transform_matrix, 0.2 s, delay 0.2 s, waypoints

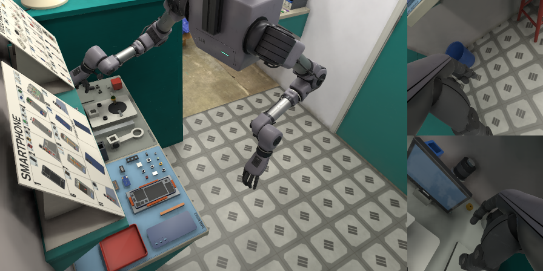R 438 -535 944, 2 -22 -98, 97 -25 7, 34, tips 15 13 124, 23 79 126, 5 44 74, -11 40 66, -27 37 59. L 82 304 825, -33 10 -94, -94 8 34, 96, tips 15 12 123, 26 -105 124, 5 -106 125, -16 -106 122, -40 -102 103. Base. Camera 794 648 1857, -50 -47 -73, -72 69 5
right matrix: 0.259 0.966 0.016 0.438 0.943 -0.250 -0.221 -0.535 -0.209 0.072 -0.975 0.944; gripper: 0.034; thumb: 0.015 0.013 0.124; index: 0.023 0.079 0.126; middle: 0.005 0.044 0.074; ring: -0.011 0.040 0.066; little: -0.027 0.037 0.059
left matrix: -0.105 -0.937 -0.332 0.082 -0.992 0.075 0.100 0.304 -0.069 0.340 -0.938 0.825; gripper: 0.096; thumb: 0.015 0.012 0.123; index: 0.026 -0.105 0.124; middle: 0.005 -0.106 0.125; ring: -0.016 -0.106 0.122; little: -0.040 -0.102 0.103
base: 0.000 0.000 0.000

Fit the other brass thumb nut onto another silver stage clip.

right matrix: 0.013 0.995 0.098 0.488 0.945 0.020 -0.327 -0.576 -0.327 0.096 -0.940 0.918; gripper: 0.025; thumb: 0.015 0.020 0.124; index: 0.022 0.068 0.125; ring: -0.012 0.041 0.065; little: -0.027 0.038 0.059
left matrix: -0.105 -0.937 -0.332 0.082 -0.992 0.075 0.102 0.305 -0.070 0.340 -0.938 0.825
